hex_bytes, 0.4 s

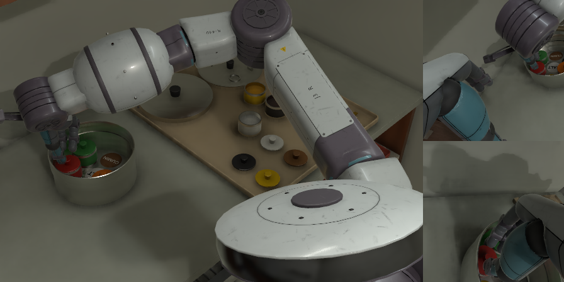R -331 957 1051, 0 100 0, 9 0 100, 20, tips 21 38 153, 30 79 155, 6 78 155. L -421 784 823, 0 100 0, 25 0 -97, 119, tips 21 14 152, 30 -130 154, 6 -130 154. Base. Camera 1047, 0 66 75, 100 0 0

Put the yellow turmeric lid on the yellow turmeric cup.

801801722800800800C7F80B7DA800800828800800825800800800800800800800000800800800800800800800800800800800800
